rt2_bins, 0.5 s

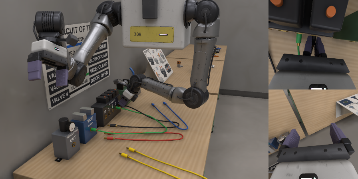R 636 -133 392, 44 20 -87, 90 -9 43, 94. L -10 -203 63, 1 -56 -83, -100 0 0, 13. Base. Camera 1179 352 585, -88 -36 -32, -37 93 -2

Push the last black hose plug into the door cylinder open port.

0 128 128 128 128 128 128 0 128 130 130 128 130 128 190 128 128 128
